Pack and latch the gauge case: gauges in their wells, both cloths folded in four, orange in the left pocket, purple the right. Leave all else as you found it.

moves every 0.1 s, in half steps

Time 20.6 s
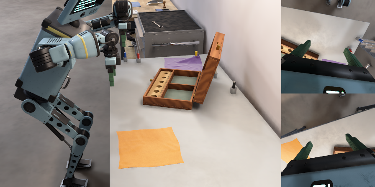C528 R460659593500600500499500600110e391616561 L470646695500600500499500600110e463625764

L500500500500500500460
L499502510500500500460e500498514
L498506526500500500460e497488536
L498510544500500500460e492478557
L496512560e488476573
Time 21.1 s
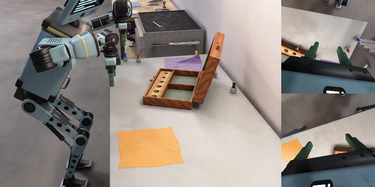C528 R460659593500600500499500600110e391616561 L469647702500600500499500600054e462623771

L496512570e482472582
L498514574e476472587
L497516576e470474587
L495516578e466480584
L495516580e468498580
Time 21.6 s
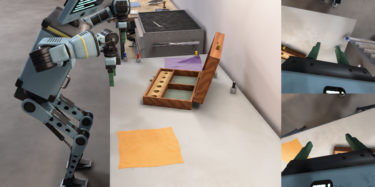C528 R460659593500600500499500600110e391616560 L468651721500600500499500600050e454616794

L495516578e472514573
L497518578
L498524574
L498536568
L500550559
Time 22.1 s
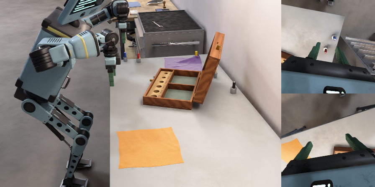C528 R460659593500600500499500600110e391616561 L467659743500600500499500600050e446622813

L502558545
L500558530
L499548518
L501536510
L499520506
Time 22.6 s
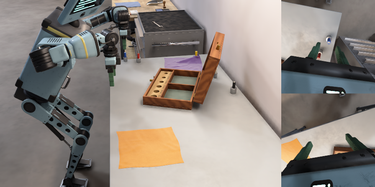C528 R460659593500600500499500600110e391616561 L467672749500600500499500600050e442631821

hold
L500500500
hold
L500500500500500500490
L500508500e498496502
L502518500
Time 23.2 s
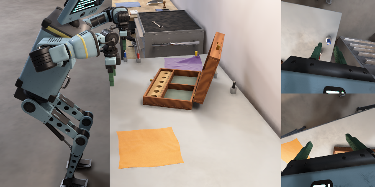C528 R460659593500600500499500600110e391616561 L467673749500600500499500600040e442631821

L502528502
L500538502
L500542502
L500542502
L500534502
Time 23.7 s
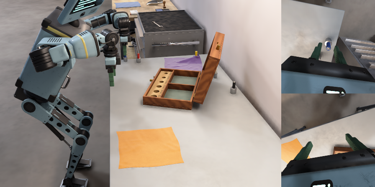C528 R460659593500600500499500600110e391616561 L467684750500600500499500600040e442636822

L500524502
L500516500
L500506500
L500500500
L500498500500500500460
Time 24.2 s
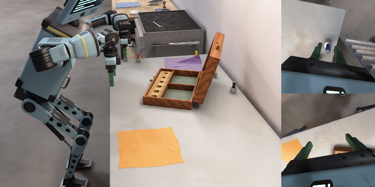C528 R460659593500600500499500600110e391616561 L467686750500600500499500600040e441638822

L500500500
hold
hold
hold
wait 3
L500484500
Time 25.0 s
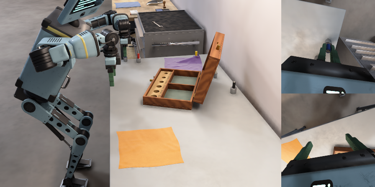C528 R460659593500600500499500600110e391616561 L467686750500600500499500600014e441638822

L500464500
L500446498
L500436498e499464494
L500434498
L498438498
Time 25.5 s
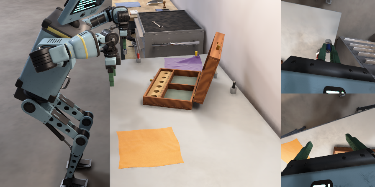C528 R460659593500600500499500600110e391616561 L467671750500600500499500600014e441631821

L500452498
L500468500
L500484500
L500494500498500498500
hold
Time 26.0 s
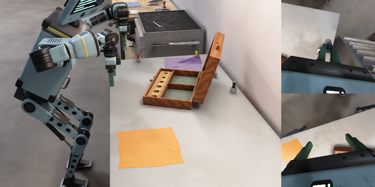C528 R460659593500600500499500600110e391616561 L467665750501600499499501600014e441627820

hold
hold
B501498500
B503495500
B506491500
B509487500
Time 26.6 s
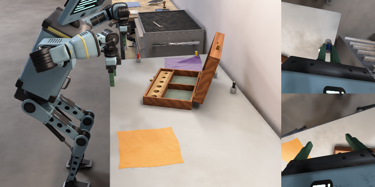C528 R461659591500600500499500600110e392616559 L468665748501600499499501600014e442627819

B511483500
B513480500
B515478500
B517475500
B519472500
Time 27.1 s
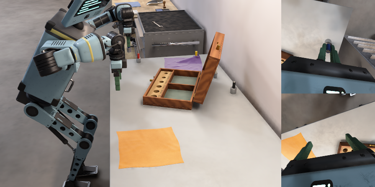C528 R468659581500600500499500600110e400616547 L475665738501600499499501600014e450627808

B521469500
B522467499
B523465499
B524464500
B525463500
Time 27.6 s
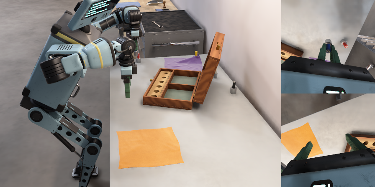C528 R480659563500600500499500600110e412616529 L487665720501600499500501600014e463627789

B525462500
B525462500
B526462500
B526462500
B525462500
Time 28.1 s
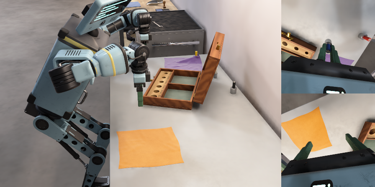C528 R495659540500600500499500600110e426616508 L502665697501600499499501600014e477627768

B524464500
B524465499
B523466499
B521468500
B519471500
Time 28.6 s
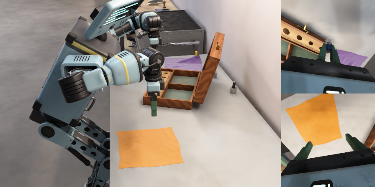C528 R507659523500600500500500600110e438616490 L514665680501600499500501600014e490627749

B518473500
B516476500
B514479500
B511483500
B509487500
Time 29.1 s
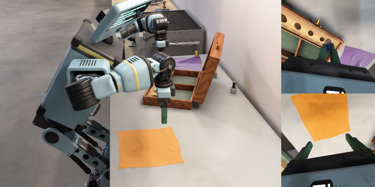C528 R516659509500600500500500600110e447616477 L524665666501600500500500600014e498627737

B507490500
B505493500
hold
hold
hold
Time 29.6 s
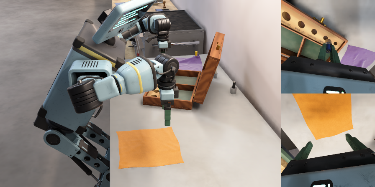C528 R518659506500600500500500600110e449616474 L526665663501600500500500600014e500627734

L494500483500504500500
L491502462500510500500
L487504446500514500500
L485502437500516500500
L484502429500518500500
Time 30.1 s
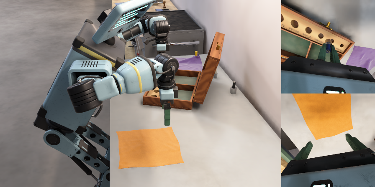C528 R518659506500600500500500600110e449616474 L523666652501600500509500600014e506626726

L483504423500520500500
L481506419500522502500e536490430
L480510425500522502500e530490431
L486524443500516500500
L491536466500508500500
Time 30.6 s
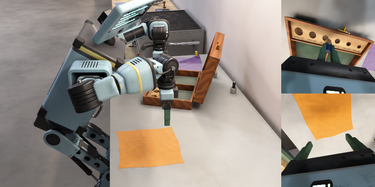C528 R518659506500600500500500600110e449616474 L519669633500600500527500596014e515625709

L496536485
L499530496
L500516500
hold
hold
hold
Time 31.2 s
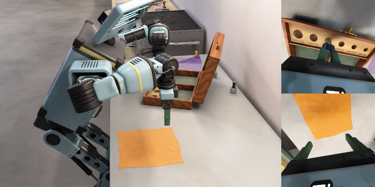C528 R518659506500600500500500600110e449616474 L518675631500600500528500596014e517629708

L500502500
L502506500
L502508500
L500508500
L500510500
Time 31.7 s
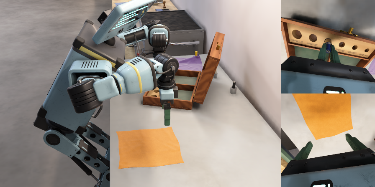C528 R518659506500600500500500600110e449616474 L518677631500600500528500596014e517630708

L500510500
L500510500
L498510500
L498510500
L500508500
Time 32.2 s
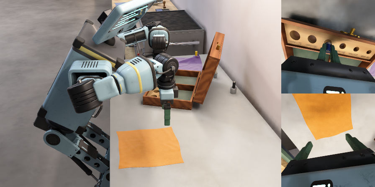C528 R518659506500600500500500600110e449616474 L518680631500600500528500596014e517631708

L500508500
L500508500
L500510500
L500510500
L500510500
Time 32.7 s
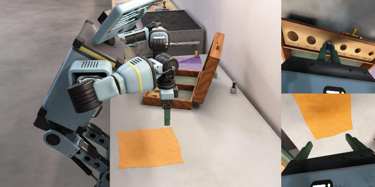C528 R518659506500600500500500600110e449616474 L518683631500600500528500596014e517633708

L500508500
L500510500
L500510500
L500500500
hold
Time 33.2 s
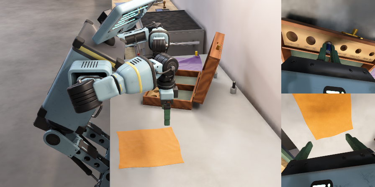C528 R518659506500600500500500600110e449616474 L518684631500600500528500596014e517634708

hold
hold
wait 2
L500500500500500500526
hold
hold
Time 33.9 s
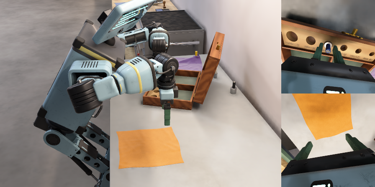C528 R518659506500600500500500600110e449616474 L518684631500600500528500596039e517634708

hold
hold
hold
L500482498
L500462498
L500444500
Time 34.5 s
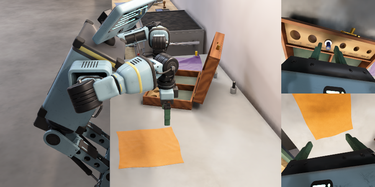C528 R518659506500600500500500600110e449616474 L518678631500600500528500596040e517632707

L499434504
L497428518
L493434537
L488458559500496500500
L481482576500492500500e464494572
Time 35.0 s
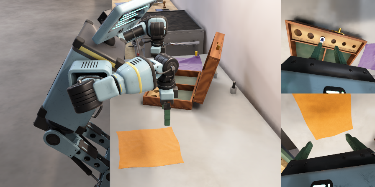C528 R518659506500600500500500600110e449616474 L516663640500600500526500596040e513624714

L480496584500492500500e456502581
L480500584500492500500e453510578
L482502582502492500500e449514574
L482500582502494500500e444514571
L482498582500494502500e438516570
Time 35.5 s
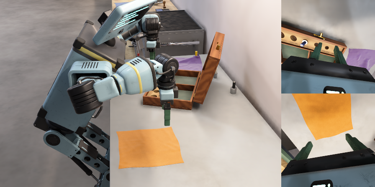C528 R518659506500600500500500600110e449617474 L511663663501600500520500598040e499627735

L482498584500492502500
L482502584502492500500
L480502582502492500500
L480502582500492500500
L482502582500494500500
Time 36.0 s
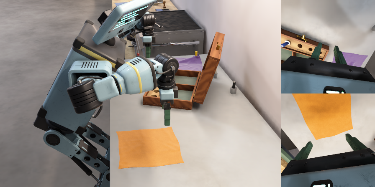C528 R518659506500600500500500600110e449617474 L505663686500600499512501599040e478633752

L482502584502494500500
L480502584502492500500
L480502582502492500500
L483500580500492500500
L482498582500492500500
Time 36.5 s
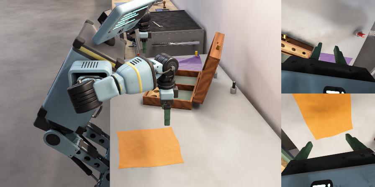C528 R518659506500600500500500600110e449617474 L501664706501600499506501600040e454639761

L480500582500492500500
L480506584502492500500
L482512584502492500500
L481520580
L479528576e434518497
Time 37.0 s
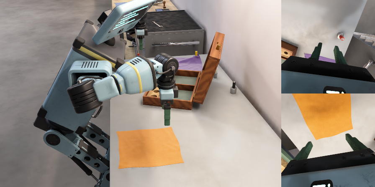C528 R518659506500600500500500600110e449617474 L494667731500600500500500600040e433643762

L481532566e441512492
L484532554e443498492
L488526539e457486492
L492518527e469484494
L496508514
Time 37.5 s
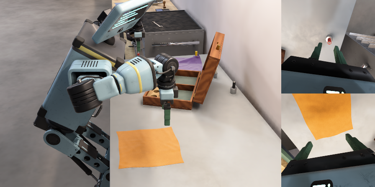C528 R518659506500600500500500600110e449616474 L491674742500600500500500600040e420642760

hold
hold
L500510500
L498522502
L496530501
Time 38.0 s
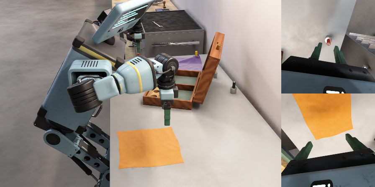C528 R518659506500600500500500600110e449616474 L491676742500600500500500600040e418642759

L496536501
L498538502
L498534502
L498526502500498500500
L498518500
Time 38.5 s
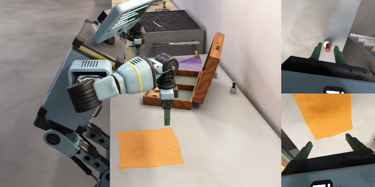C528 R518659506500600500500500600110e449616474 L490685743500600500499500600040e415642758

L500508500
hold
hold
L500500500500500500460
hold
hold
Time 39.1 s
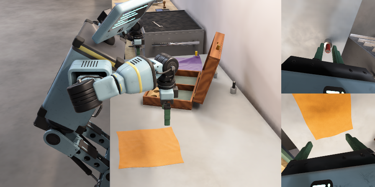C528 R518659506500600500500500600110e449616474 L490686743500600500499500600027e415641758

hold
hold
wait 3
L500482500
L500460500
L500440500
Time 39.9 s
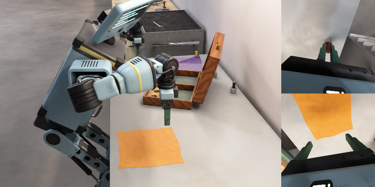C528 R518659506500600500500500600110e449616474 L490682743500600500499500600014e416641758

L501426496
L503420482500502500500e526476504
L505424466e530464504
L510446441500504502500e542468506
L517468424500506500500e557484508
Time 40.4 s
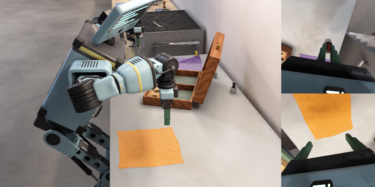C528 R518659506500600500500500600110e449616474 L491663736500600500501500600014e423635760

L516488413500508500500e573508510
L517494411500506500500
L517500411500506500500
L517500409498506500500
L515498409498506500500e619528486
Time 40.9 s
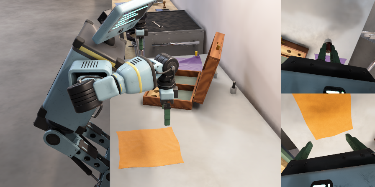C528 R518659506500600500500500600110e449616474 L496662712500600500507500600014e448641762

Re500500500 L515498409500506502500e614512478
L517498409500506500500e611498469
L517496411498506500500e600482462
L515496411498506500500e590468460
Re500502500 L517494411500506500500e579454455
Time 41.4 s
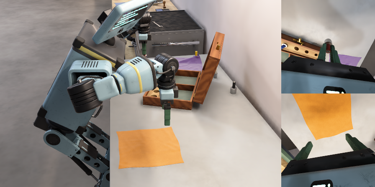C528 R518659506500600500500500600110e449616474 L500661687500600500512500599014e477639753

L517496411500506500500e576452450
L516496413498506500500e566452445
L516496413498506500500e567460437
L517496411498506500500e569470429
L517496409498506500500
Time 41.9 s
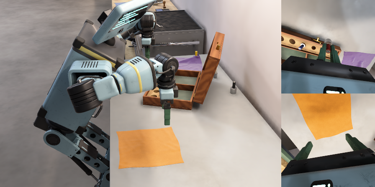C528 R518659506500600500500500600110e449616474 L505660663500600500518500598014e498627736

L515498411500506500500
L515496411500506500500
L517496411498506500500
L517496411498506500500
L517498411498506500500
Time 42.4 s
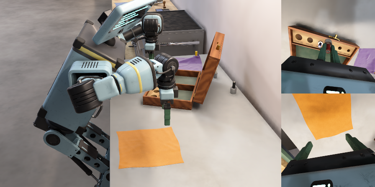C528 R518659506500600500500500600110e449616474 L509660639499600500524500597014e513623714

L517498411500506498500
L514500413500506500500e522484416
L513516425498506500500
L510536443
L506554471
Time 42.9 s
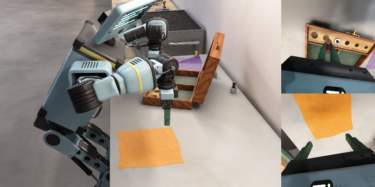C528 R518659506500600500500500600110e449617474 L513663618500600500528500596014e519622693

L503562490
L500554500500502500500
L500536502
L500516500
L500504500
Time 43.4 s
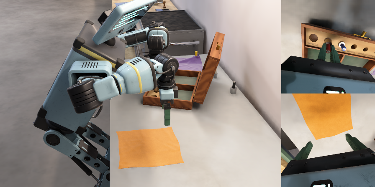C528 R518659506500600500500500600110e449617474 L514675617500600500529500596014e521629693

hold
hold
L500500500
L502504498
L502508498
L502510500
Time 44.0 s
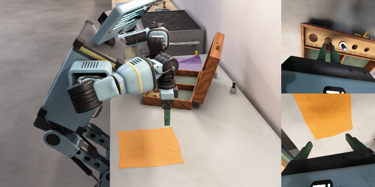C528 R518659506500600500500500600110e449617474 L514677616500600500529500596014e521630693

L500510500
L500510500
L500510500
L500508500
L500508500
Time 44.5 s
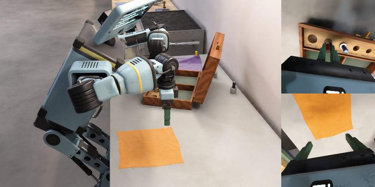C528 R518659506500600500500500600110e449617474 L514679616500600500529500596014e521632693

L500508500
L500508500
L500508500
L500510500
L500510500
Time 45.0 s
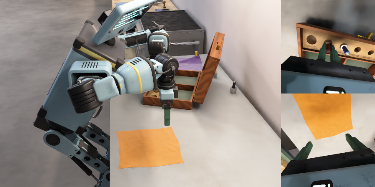C528 R518659506500600500500500600110e449617474 L514682616500600500529500596014e521633693

L500510500
L498508500
L498508500
L500510500
L500498500500500500500
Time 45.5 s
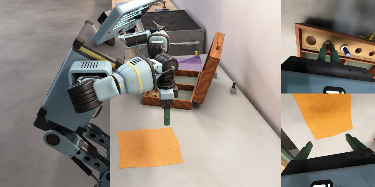C528 R518659506500600500500500600110e449617474 L514684616500600500529500596014e522634693

hold
L500500500
hold
hold
hold
L500498500500500500526
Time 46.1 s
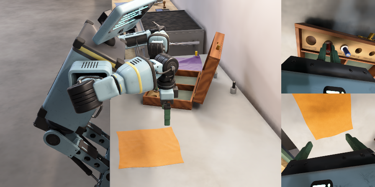C528 R518659506500600500500500600110e449617474 L514684616500600500529500596016e522634693

L500500500
hold
hold
hold
hold
L500482500
